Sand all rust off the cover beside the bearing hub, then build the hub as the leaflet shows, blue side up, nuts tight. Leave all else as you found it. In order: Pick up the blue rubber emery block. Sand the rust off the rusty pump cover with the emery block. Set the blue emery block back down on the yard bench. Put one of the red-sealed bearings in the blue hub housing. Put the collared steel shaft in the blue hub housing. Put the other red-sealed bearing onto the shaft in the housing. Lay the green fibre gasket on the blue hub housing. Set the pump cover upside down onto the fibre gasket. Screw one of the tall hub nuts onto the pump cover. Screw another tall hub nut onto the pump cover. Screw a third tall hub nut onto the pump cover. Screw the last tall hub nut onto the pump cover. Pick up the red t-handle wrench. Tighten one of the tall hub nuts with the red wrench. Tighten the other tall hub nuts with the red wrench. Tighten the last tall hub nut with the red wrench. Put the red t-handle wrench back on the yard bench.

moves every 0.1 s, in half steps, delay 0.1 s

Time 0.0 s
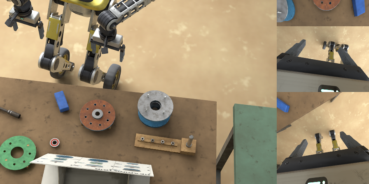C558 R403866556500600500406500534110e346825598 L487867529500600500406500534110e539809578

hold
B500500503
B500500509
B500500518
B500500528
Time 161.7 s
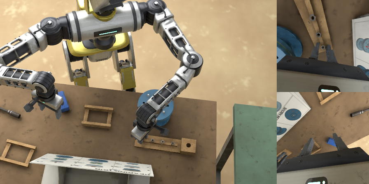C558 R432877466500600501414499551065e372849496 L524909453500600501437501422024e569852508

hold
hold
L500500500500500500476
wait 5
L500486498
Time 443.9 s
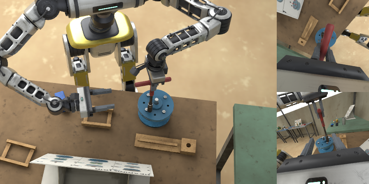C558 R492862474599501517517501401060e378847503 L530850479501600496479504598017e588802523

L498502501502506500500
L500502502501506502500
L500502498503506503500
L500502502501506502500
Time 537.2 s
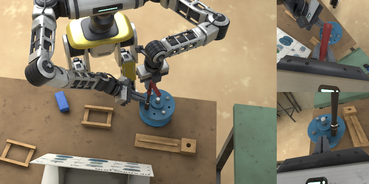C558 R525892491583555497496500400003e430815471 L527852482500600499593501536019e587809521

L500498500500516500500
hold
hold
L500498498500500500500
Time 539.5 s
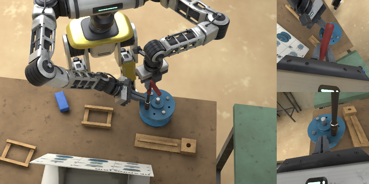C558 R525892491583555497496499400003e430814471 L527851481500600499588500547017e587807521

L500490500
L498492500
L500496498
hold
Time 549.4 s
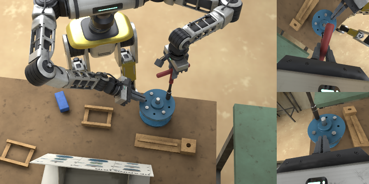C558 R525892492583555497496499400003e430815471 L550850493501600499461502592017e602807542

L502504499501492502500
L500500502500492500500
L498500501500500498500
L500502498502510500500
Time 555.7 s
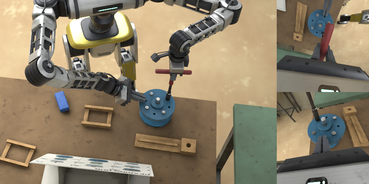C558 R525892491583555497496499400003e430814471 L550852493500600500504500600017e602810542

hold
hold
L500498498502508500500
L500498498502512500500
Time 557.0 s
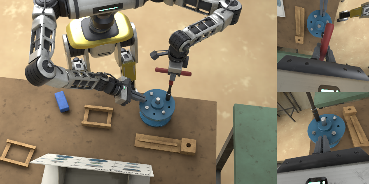C558 R525892491583555497496499400003e430814471 L550852493501600499517500599017e602810541

L500498500
hold
L500498500500504500500
hold
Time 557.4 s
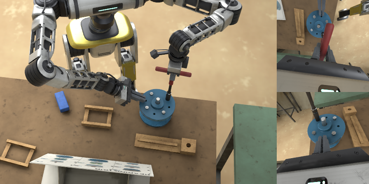C558 R525892491583555497496499400003e430815471 L550852493501600499522501597017e602810541

hold
L500498500500506500500
L500498500500510500500
L500498500500514500500
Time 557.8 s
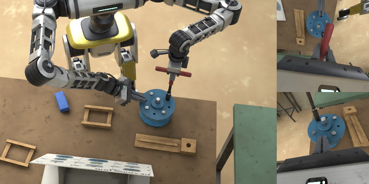C558 R525892491583555497496499400003e430814471 L550852493501600499525501597017e602810541

L500498500500514500500
hold
hold
L501500496502508500500
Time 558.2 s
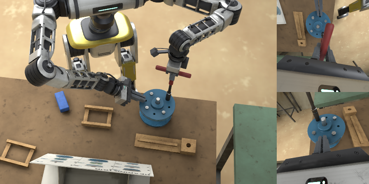C558 R525892491583555497496499400003e430814471 L550852493501600499531501595017e602810541

L500500498502512500500
L500500500500514500500e500490502
L500498500500514500500
hold
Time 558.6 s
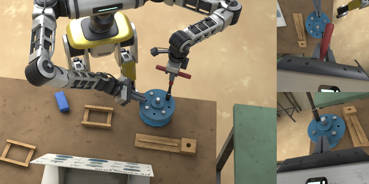C558 R525892491583555497496499400003e430815471 L550852493500600499537500593017e602810541

hold
L500498500500506500500
L500498500500512500500
L500498500500514500500
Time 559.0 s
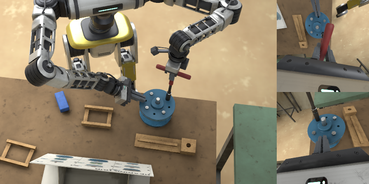C558 R525892491583555497496500400003e430815471 L550852493500600499540500591017e602809542

L500498500500514500500
hold
hold
L500498502500508500500
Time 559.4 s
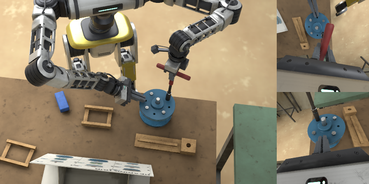C558 R525892491583555497496500400003e430815471 L550852493500600499547501588017e602810542

L500498502500512500500
L500498502500514500500
L500498498502512500500
L502498499502508500500
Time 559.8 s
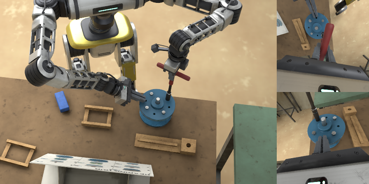C558 R525892491583555497496500400003e430815471 L550852493500600499552501585017e602810542

hold
hold
L498498501500508498500
L498498501500512498500
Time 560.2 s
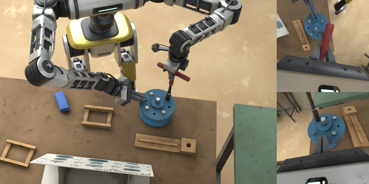C558 R525892491583555497496499400003e430815471 L550852493500600499555501584017e602810542

L501498502500514500500
L502498499502514500500
hold
hold
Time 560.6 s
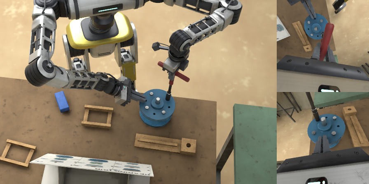C558 R525892491583555496496499400003e430815471 L550852493500600499561501579017e602810542

hold
L502500500500508500500
L502500500500512500500
L498500500500514498500
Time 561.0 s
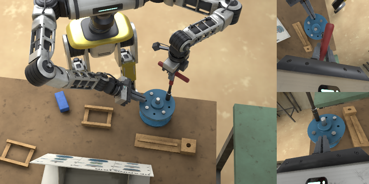C558 R525892491583555496496499400003e430815471 L550852493500600499564501577017e602810542

L498500500500514498500
hold
hold
L502500500500508500500
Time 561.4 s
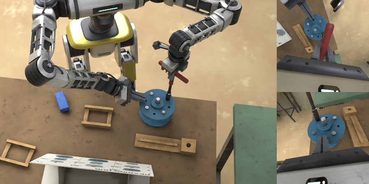C558 R525892491583555496496499400003e430815471 L550852493500600499568500573017e602810541

L502500500500512500500
L502500500500514500500
L498500500500514498500
hold
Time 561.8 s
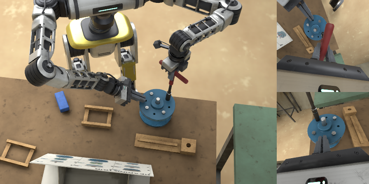C558 R525892491583555496496499400003e430815471 L550852493500600499573501568017e602810541

hold
hold
L502500500500508500500
L503500497502512500500
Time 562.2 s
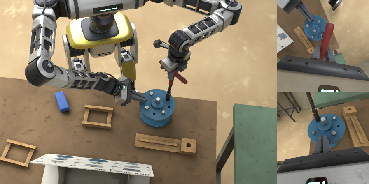C558 R525892491583555496496499400003e430815471 L550852493501600499575500567017e602810541

L503500497502514500500
L498498500500514498500
hold
hold
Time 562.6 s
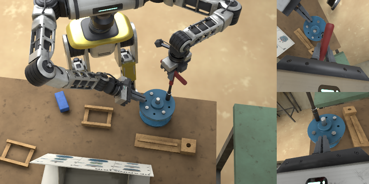C558 R525892491583555497496499400003e430815471 L550852493500600499580500561017e602811541

hold
L502500500500508500500
L502500500500512500500
L502500500500514500500
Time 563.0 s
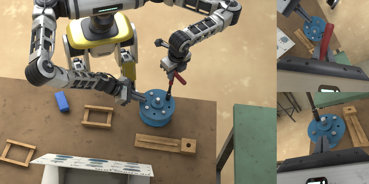C558 R525892491583555497496499400003e430815471 L550852493500600499581500558017e602811541

L500500500500514498500
L500500500500510498500
hold
hold
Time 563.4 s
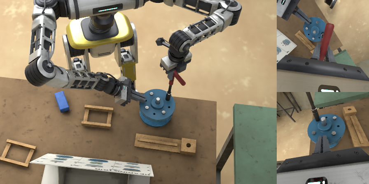C558 R525892491583555496496499400003e430815471 L550852493500600499585500553017e602811541

L502500500500508500500
L504500501500512500500
L500500500500514498500
L500500500500514498500
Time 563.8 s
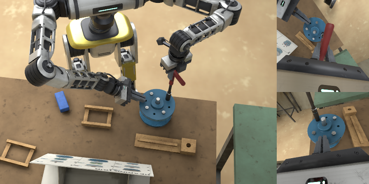C558 R525892491583555496496499400003e430815471 L550852493500600499587501550017e602811542

hold
hold
hold
L501500496502508499500
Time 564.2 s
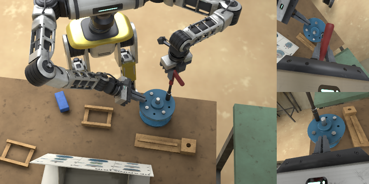C558 R525892491583555496496499400003e430815471 L550852493500600499589501545017e602811541

L501500496502512499500
L500500500500514498500
L504500499500514500500
hold
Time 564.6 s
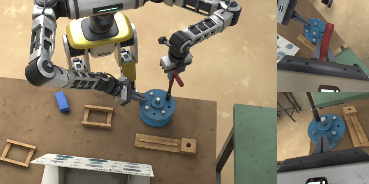C558 R525892491583555497496499400003e430815471 L550852493500600499592500540017e602811541

L500500498500506498500
hold
hold
L504500499500506500500
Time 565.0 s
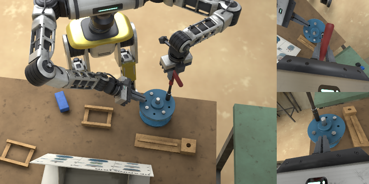C558 R525892491583555497496499400003e430815471 L550852493500600500593500537017e602811541

L502498500500512500500
L500498498500514498500
L500498498500514498500
hold
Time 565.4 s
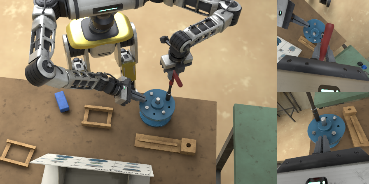C558 R525892491583555497496499400003e430815471 L550852493500600500595500532017e602812541

hold
L500500500500510498500
L500500502499514498500
L500500500500516498500
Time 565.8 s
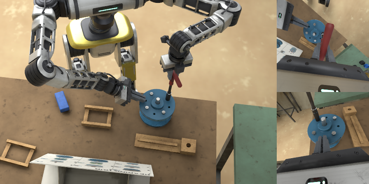C558 R525892491583555497496499400003e430815471 L550852493500600500596500527017e602812541

L500500500500516498500
Le501492502
L502500500
hold
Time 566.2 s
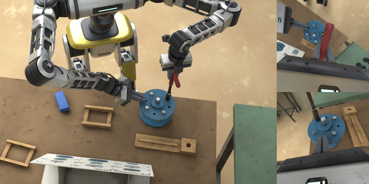C558 R525892491583555497496499400003e430815471 L549852493500600499598500521017e602811541

hold
L502500500500508498500
L500500500500512498500
L500500500500514498500
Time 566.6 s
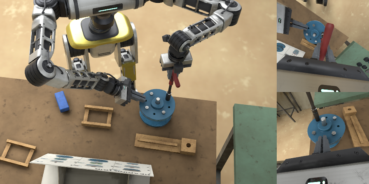C558 R525892491583555497496499400003e430815471 L550852493500600499598500519017e602811541

L500500500500514498500
hold
hold
L500498500500510498500
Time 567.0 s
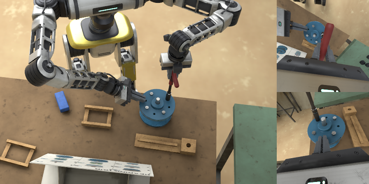C558 R525892491583555497496499400003e430815471 L549852493500600499599500513017e602812541

L504498501500514500500
L504498501500516500500
L500498500500514498500
L500498498500510498500
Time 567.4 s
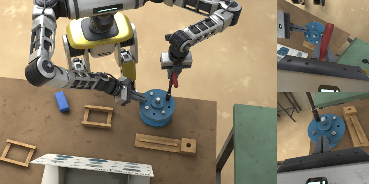C558 R525892491583555497496500400003e430815471 L550852493500600499600500506017e602812541

hold
hold
L500498500500508498500
L500498500500512498500
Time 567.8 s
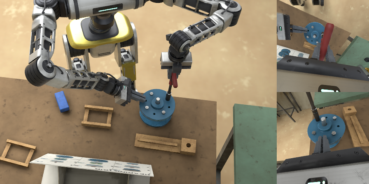C558 R525892491583555496496499400003e430815471 L550852493500600499600500503017e602812541

L500498500500516498500
L500498500500516498500
hold
hold
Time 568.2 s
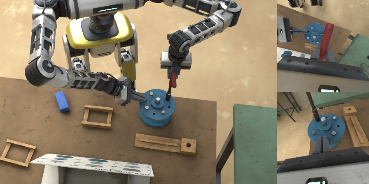C558 R525892491583555497496499400003e430815471 L549852493500600499600500495017e602812541

L500498500500510498500
L502498500500514498500
L504498499500514500500
L502498499500514498500
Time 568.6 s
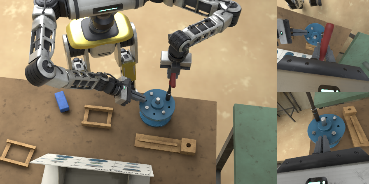C558 R525892491583555497496500400003e430815471 L550852493500600499599500490017e602812541

hold
L500498498500506498500
hold
hold
